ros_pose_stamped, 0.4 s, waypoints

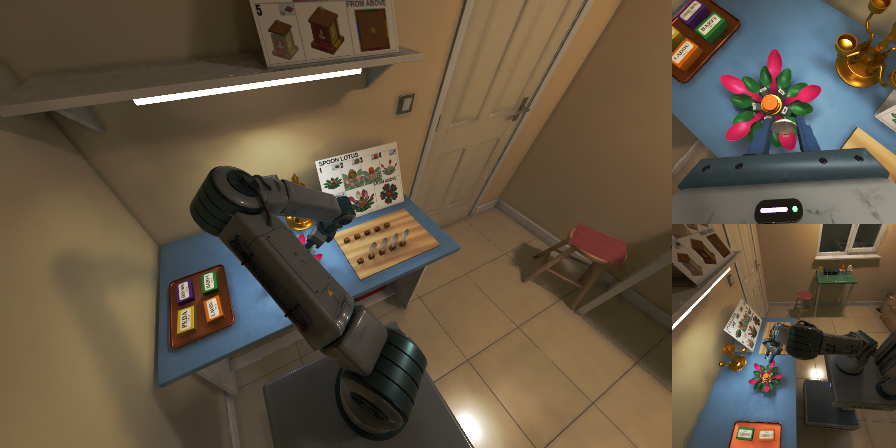R 542 -25 960, 37 37 -85, 71 -70 0, 34. Base. Camera -3 117 1628, 63 -28 -72, -41 -91 0
pose: {position: {x: 0.5420, y: -0.0246, z: 0.9597}, orientation: {x: -0.888, y: -0.372, z: -0.251, w: 0.105}}
gripper: {position: 0.0336}
base: {forward: 0.0000, left: 0.0000, turn_left: 0.000}

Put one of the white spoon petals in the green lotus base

pose: {position: {x: 0.5707, y: 0.0689, z: 0.9335}, orientation: {x: -0.815, y: -0.533, z: -0.192, w: 0.122}}
gripper: {position: 0.0233}
